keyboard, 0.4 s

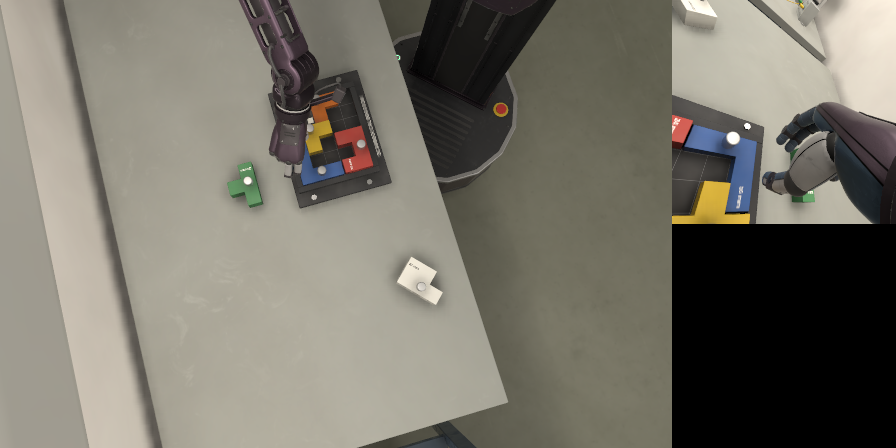R -76 1038 303, -2 100 1, -16 1 -99, 33, tips 12 16 104, 18 62 105, 3 62 105, -7 27 57, -16 28 52. Base. Camera 1130, 0 99 16, 100 0 0

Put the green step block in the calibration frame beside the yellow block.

> a28 s10 q13 x1
